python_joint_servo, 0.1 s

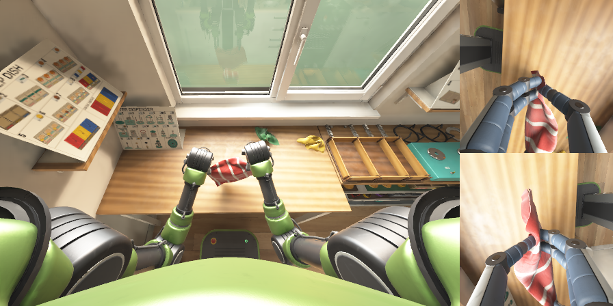R joints -22 -1 126 -15 -88 -160, 456 -99 1021, -2 0 -100, -100 4 2, 1, tips 0 -8 145, 12 8 146, -12 11 146. L joints -23 -6 130 -19 -89 -156, 429 111 1020, -2 0 -100, 99 13 -2, 0, tips 0 11 145, 12 -1 145, -12 0 146. Torso joints 717. Base. Head 0 58. Camera 101 0 1708, 53 0 -85, 0 -100 0
right.servo_j([-0.385, -0.023, 2.197, -0.265, -1.542, -2.793])
right.gripper.move(0.001)
right.move_thumb(0.000, -0.008, 0.145)
right.move_index(0.012, 0.008, 0.146)
right.move_middle(-0.012, 0.011, 0.146)
left.servo_j([-0.399, -0.098, 2.270, -0.325, -1.561, -2.715])
left.gripper.move(0.000)
left.move_thumb(0.000, 0.011, 0.145)
left.move_index(0.012, -0.001, 0.145)
left.move_middle(-0.012, 0.000, 0.146)
torso.move(0.717)
base.move(0.000, 0.000, 0.000)
head.move(-0.001, 1.013)

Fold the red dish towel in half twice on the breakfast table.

right.servo_j([-0.345, -0.065, 2.296, -0.272, -1.599, -2.799])
right.gripper.move(0.000)
right.move_thumb(0.000, 0.021, 0.127)
right.move_index(0.012, -0.015, 0.134)
right.move_middle(-0.012, -0.012, 0.135)
left.servo_j([-0.440, -0.053, 2.288, -0.336, -1.626, -2.719])
left.move_thumb(0.000, -0.016, 0.128)
left.move_index(0.012, 0.020, 0.134)
left.move_middle(-0.012, 0.023, 0.133)
